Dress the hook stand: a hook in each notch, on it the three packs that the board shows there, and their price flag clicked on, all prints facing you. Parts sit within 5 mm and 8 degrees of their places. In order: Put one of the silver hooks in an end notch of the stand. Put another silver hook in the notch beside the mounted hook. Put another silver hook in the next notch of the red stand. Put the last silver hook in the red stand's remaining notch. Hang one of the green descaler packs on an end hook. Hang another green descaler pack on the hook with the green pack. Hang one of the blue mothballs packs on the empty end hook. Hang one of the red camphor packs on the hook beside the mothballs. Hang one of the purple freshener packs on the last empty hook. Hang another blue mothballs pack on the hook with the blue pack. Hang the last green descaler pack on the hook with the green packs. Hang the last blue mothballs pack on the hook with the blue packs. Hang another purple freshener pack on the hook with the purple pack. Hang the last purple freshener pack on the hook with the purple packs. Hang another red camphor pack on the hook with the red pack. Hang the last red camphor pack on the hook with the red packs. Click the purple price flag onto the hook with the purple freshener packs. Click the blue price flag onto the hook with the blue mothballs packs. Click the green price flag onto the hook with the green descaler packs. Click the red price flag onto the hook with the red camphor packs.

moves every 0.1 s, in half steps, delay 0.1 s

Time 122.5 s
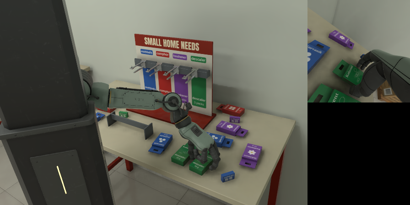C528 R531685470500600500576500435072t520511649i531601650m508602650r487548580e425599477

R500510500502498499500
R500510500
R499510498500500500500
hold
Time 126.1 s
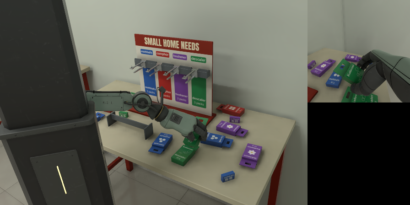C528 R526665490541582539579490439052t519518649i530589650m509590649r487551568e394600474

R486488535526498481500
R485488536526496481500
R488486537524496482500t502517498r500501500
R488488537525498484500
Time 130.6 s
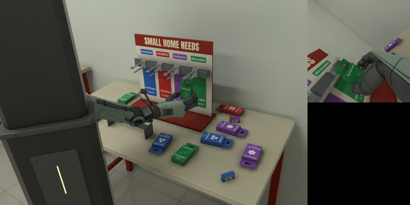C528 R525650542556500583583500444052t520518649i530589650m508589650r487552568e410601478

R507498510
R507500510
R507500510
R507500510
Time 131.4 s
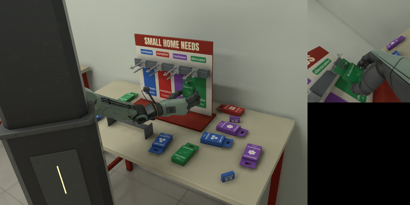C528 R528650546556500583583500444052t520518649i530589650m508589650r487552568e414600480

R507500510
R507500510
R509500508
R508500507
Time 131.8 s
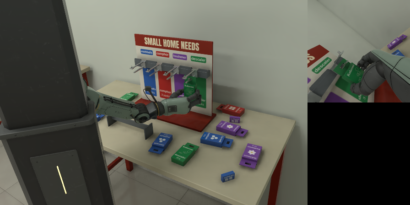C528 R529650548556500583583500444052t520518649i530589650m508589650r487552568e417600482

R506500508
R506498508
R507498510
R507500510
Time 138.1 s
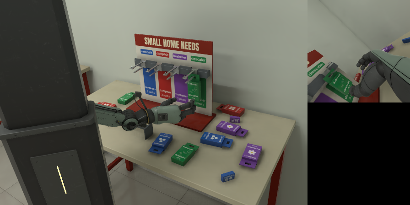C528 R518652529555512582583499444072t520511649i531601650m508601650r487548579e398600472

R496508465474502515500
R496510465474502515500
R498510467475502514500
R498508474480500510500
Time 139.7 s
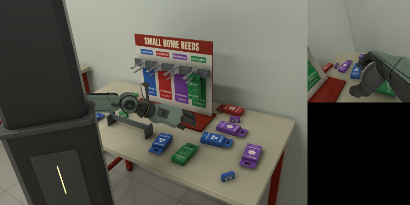C528 R516661507542571556583495444072t520511649i531601650m508602650r487548579e385598471

R498508471475502516500
R500508473475502516500
R500510473474502519500
R500512473474502519500
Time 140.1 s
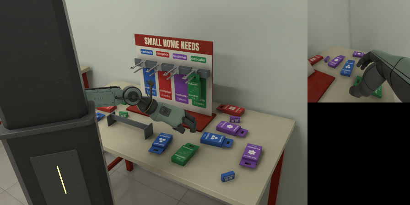C528 R515663500533586540583495444072t520511649i531601650m508602650r487548579e388599471

R504512475476502518500
R505512476476502518500
R502512476476504521500
R502510476477504520500
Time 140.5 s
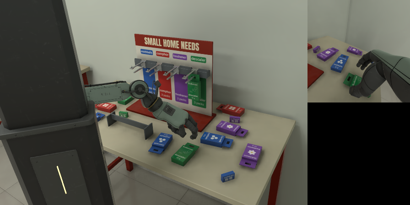C528 R515667493520595523582496443072t520511649i531601650m508602650r487548579e394600472

R499510476477504520500
R498512477477506520500
R499514478479506518500
R501522484484504515500
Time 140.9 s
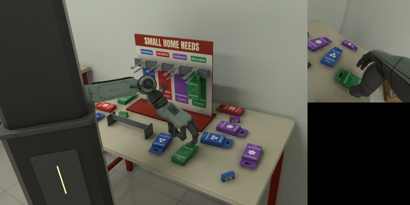C528 R514669487506600506580499440072t520511649i531601650m508602650r487548579e401601474

R501528492492502509500
R500524497
R500512500
hold
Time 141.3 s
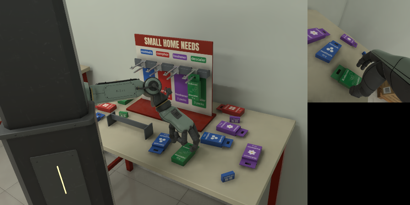C528 R514674485500600500579500439072t520511649i531601650m508602650r487548579e407601476

hold
hold
hold
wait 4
R500504500
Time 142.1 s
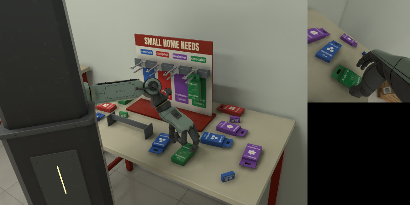C528 R514675485500600500579500439072t520511649i531601650m508602650r487548579e407601476

R500506500
R500508500
R500510500
R500510500
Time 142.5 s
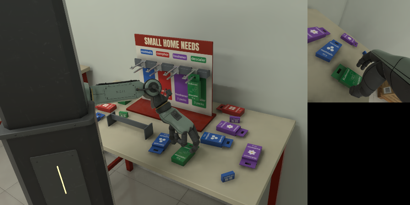C528 R514676485500600500579500439072t520511649i531601650m508602650r487548579e407601476

R500510500
R500510500
R500510500
R500510500
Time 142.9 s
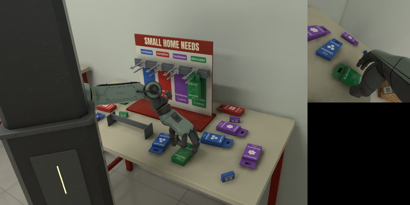C528 R514679485500600500579500439072t520511649i531601650m508602650r487548579e407601476

R499510498
R500512497
R500512497
R500512500
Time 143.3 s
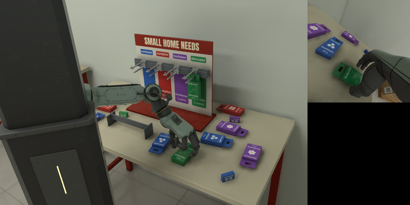C528 R514681485500600500579500439072t520511649i531601650m508602650r487548579e408601476

R500510500500498500500
R500510500
R500512500
R500512500
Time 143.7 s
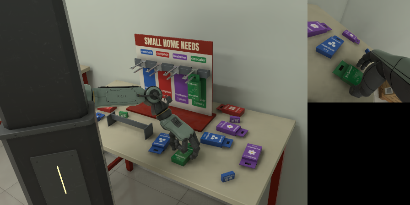C528 R514684485500600500580500440072t520511649i531601650m508602650r487548579e408601476

R500510500
R500510497
R500510497
hold
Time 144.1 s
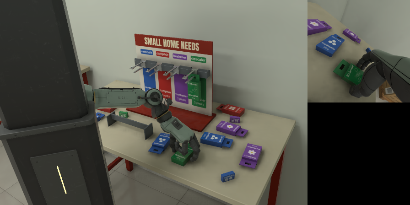C528 R514686485500600500580500440072t520511649i531601650m508602650r487548579e409601476

R500502500
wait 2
Rt500502500i500498500m500498500
Rt500505500i500495500m500495500
Rm500495500
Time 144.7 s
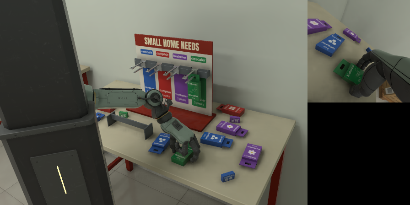C528 R514687485500600500580500440071t520511649i531601650m508601650r487548579e410601476

Rt500504500i500495500m500495500
Rt500504500i500495500m500495500
Rt500504500i500495500m500495500
Rt500504500i500495500m500495500
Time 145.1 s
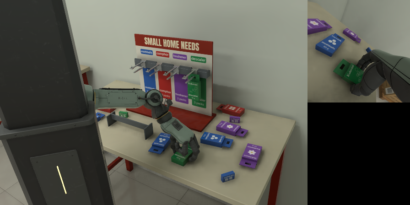C528 R514687485500600500580500440059t520516649i531594650m508594650r487548579e410601476

Rt500499500i500494500m500499500
Rt500504499i499498499m500498499
Rt500511499i499497499m500496499r500501497
Rt501517498i499495499m500493498r500500496
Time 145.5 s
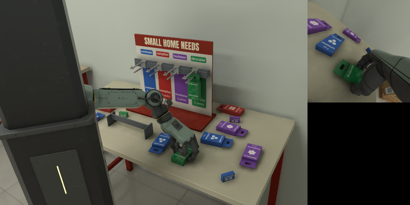C528 R514687485500600500580500440055t520517649i531591650m508591650r487548579e410601476

Ri499494499
Rt501516498i499491499m500491498r500500497
Rr500500497
Rr500500497
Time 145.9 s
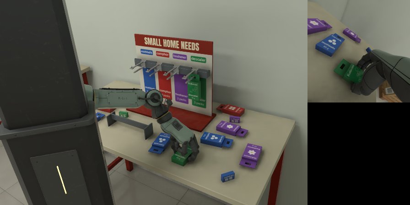C528 R514687485500600500580500440053t520519649i530591650m508591650r487549574e410601476

Ri500492499r500501497
Rr500501497
hold
Rr500501497
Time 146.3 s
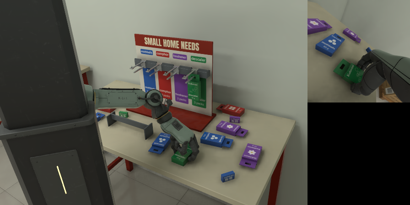C528 R514687485500600500580500440052t520519649i531590650m508591650r487549570e410601476

hold
hold
Rr500502499
R500496500
R500480500
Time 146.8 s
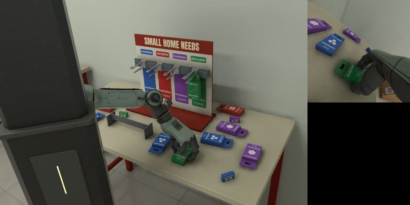C528 R514687485500600500580500440052t520519649i531590650m508591650r487551568e410601476

R500464500
R500448503503500498500
R499438508506498495500
R498446511511498492500
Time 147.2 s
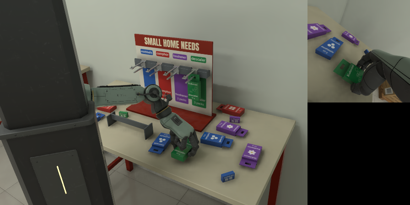C528 R514679485501600501580500440052t520519649i531590650m508591650r487552567e407601476

R498462514515496486500
R499474518520496483500
R497484522523496480500
R496486521524496479500
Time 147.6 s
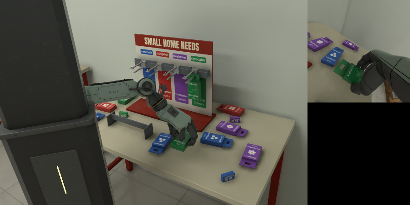C528 R515670489511599512581498442052t520519649i531590650m508591650r487552567e399601474

R497484522524498479500
R498486524524498479500
R496488525526498481500
R496486525526498481500
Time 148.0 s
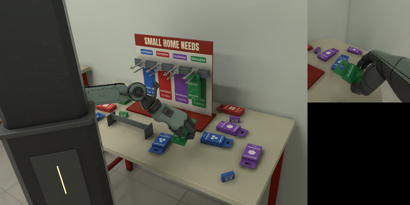C528 R515666495525592530582496443052t520519649i531590650m508591650r487552567e391600472

R498486527527498480500
R495488526528500481500
R495488524527500482500
R498490527527498482500
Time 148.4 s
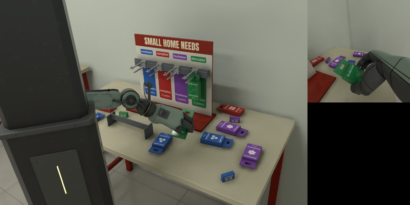C528 R514663501538579548582495443052t520519649i531590650m508591650r487552567e385598471

R499490528527500482500
R500488527527500482500
R499488526527498482500
R498492521522500486500
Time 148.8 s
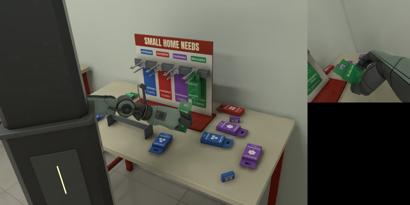C528 R515660508547562563582496443052t520519649i531590650m508591650r487552567e383598471

R499494518516500491500
R500492520514498492500
R499494516514500492500
R500496510511502494500
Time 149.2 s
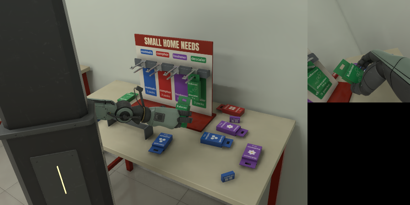C528 R515657513552549570582496443052t520519649i531590650m508591650r487552567e384598470

R500498507509502496500
R500496510509500496500
R498496514509498496500
R498496514509498496500
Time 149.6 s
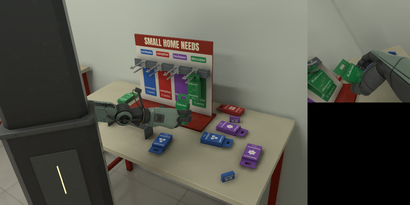C528 R515656515554540574581497442052t520519649i531590650m508591650r487552567e385598470

R498496511508498494500
R500496513510498493500
R498494521520498490500
R500490530525498486500t502516498i499493499m499492498
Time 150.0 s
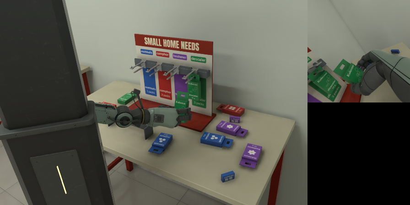C528 R515655518555533577582498442052t519519649i531590650m508591650r487552567e386599470

R501488532526500485500
R504488535526500485500
R509490538525498486500
R513492540518498491500
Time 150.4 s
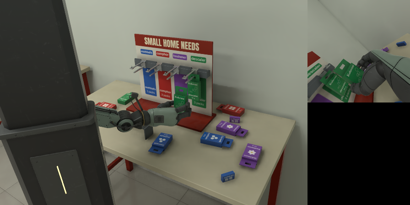C528 R515651525557510581582500442052t520519649i531590650m508590650r487552567e393600470

R516496538509500496500
R518500531503500498500
R510500517
hold
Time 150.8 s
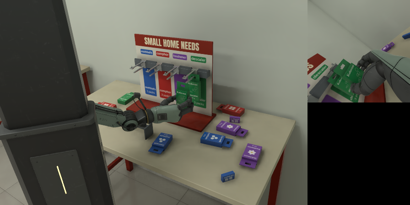C528 R519650533557500582582501443052t520519649i531590650m508590650r487552567e402601473

hold
hold
hold
hold
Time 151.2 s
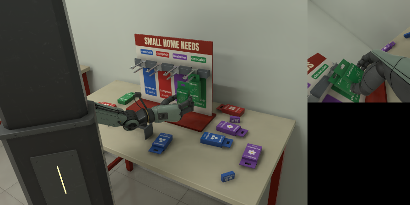C528 R519650533557500582582501443052t520519649i531590650m508590650r487552567e402601473

hold
hold
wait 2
R501500502
R502500506
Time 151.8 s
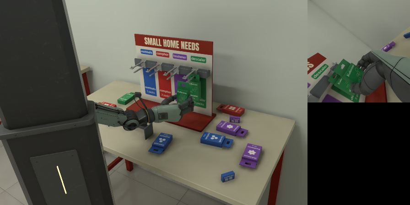C528 R519650534557500582582501443052t520519649i531590650m508590650r487552567e402601473

R503498510
R503498510
R503500510
R504500509
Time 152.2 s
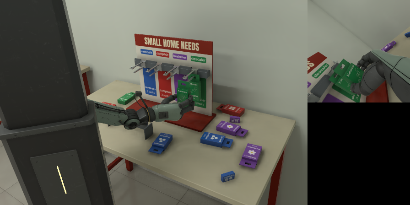C528 R520650536557500582582501443052t520519649i531590650m508590650r487552567e403601474

R504500509
R504500509
R506498508t500516497
R507498510
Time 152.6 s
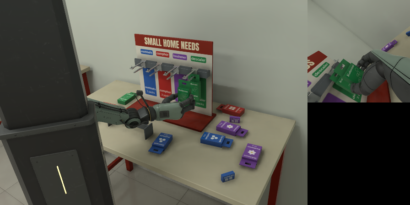C528 R521650538557500582582501443052t520519649i531590650m508590650r487552567e405601475

R507500510
R507502510
R506500508
R506500508
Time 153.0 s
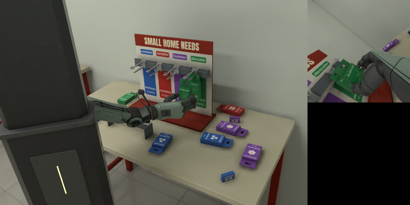C528 R523650540557500582582501443052t519519648i531590650m508590650r487552567e407601476

R509500508
R509500508
R507500510
R506500508
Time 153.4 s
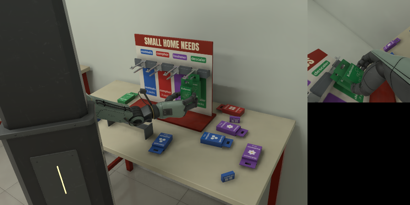C528 R524650542557500582582501443052t519519648i531590650m508590650r487552567e409601477

R506500508
R506500508
R507498510
R506498511
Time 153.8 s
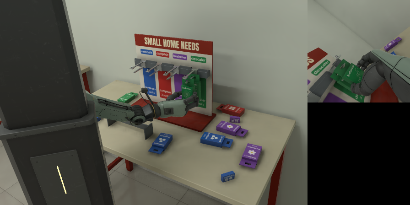C528 R526650543557500582582501443052t519519648i531590650m508590650r487552567e411601478

R504500509
R506500508
R506500508
R506500508
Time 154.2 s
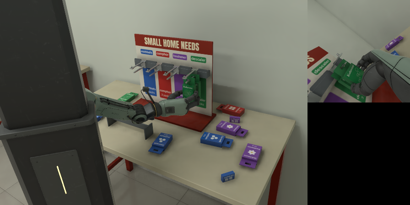C528 R527650546557500582582501443052t519519648i531590650m508590650r487552567e413600480

R507498510
R507498510
R504500509
R504500509
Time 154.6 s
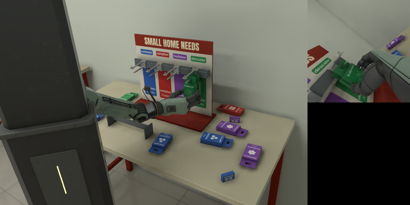C528 R529650548557500582582501443052t519519648i531590650m508590650r487552567e415600481

R506500508
R505502504
R502504499
R499504498
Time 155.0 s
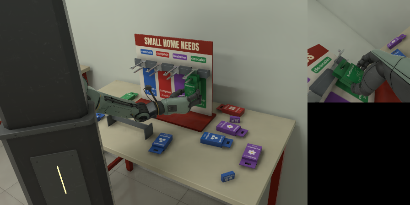C528 R530650549557500582582501443052t519519648i531590650m508590650r487552567e417600483

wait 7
Rt502514498m500493498
Rt501506500i500497500m500497500
Rt499500500i500501500m500501500
Rt499500500
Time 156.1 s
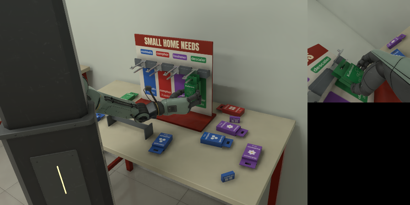C528 R529651549557500582582501443053t520519648i531591650m508591650r487552567e417600483

Rt500500499i500501500
Rt500499500i500501500m500501500
Rt500498500i500502500m500502500
Rt500495500i500506500m500507500r500499502
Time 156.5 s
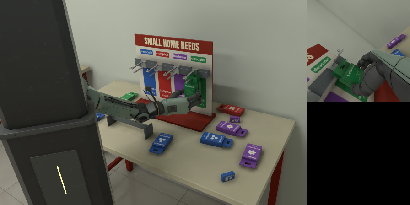C528 R529651549557500582582501443056t519517648i531592650m508592650r487552567e417600483

Rt500494500i500508500m500508500r500498506
Rt500496500i500506500r500499506
Rm500502500r500499507
Rr500499506
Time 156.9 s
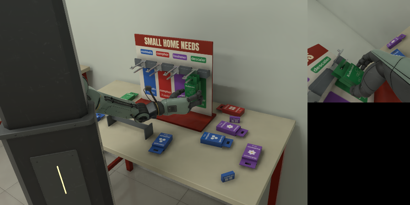C528 R529651549557500582582501443070t519511648i531600650m508600650r487550573e417600483

Rr500498505
hold
Rt501501501
hold
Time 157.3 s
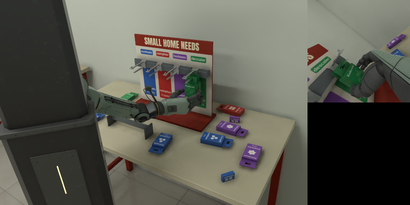C528 R529651549557500582582501443070t519511649i531601650m508601650r487548579e417600483

hold
R490500483t500499500i500501500m500501500
R478500467
R460500453
R448498447500500497500
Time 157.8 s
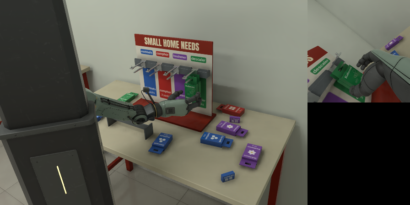C528 R526651544557500582582501443071t520511649i531601650m508601650r487548579e414600480

R442502459
R442502479502500496500
R440504503
R437508519499500496500
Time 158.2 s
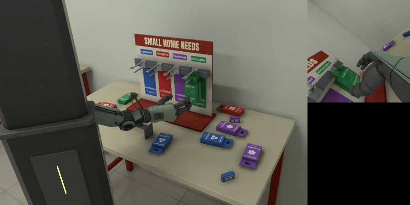C528 R513651537557499582582500443072t519511649i531601650m508601650r487548579e402601472

R436510525496500495500
R438514527496500495500
R434516529495498496500
R436516531494498499500
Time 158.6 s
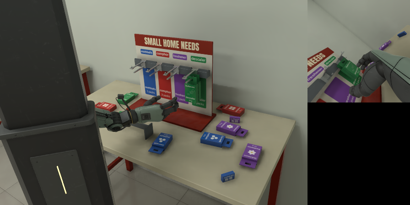C528 R499654542558500582582496442072t519511649i531601650m508601650r487548579e399600468

R436514531493498500500
R437510532490498500500
R438508531488498501500
R438508531488496501500
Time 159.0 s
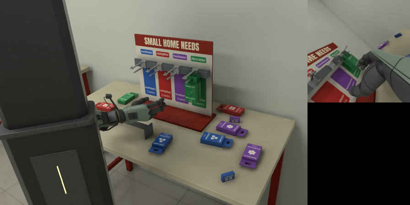C528 R484657549558506581581492443072t519511649i531601650m508601650r487548579e401600465

R437508529488496504500
R435508526488496504500
R432506526486496505500
R433504527486498508500
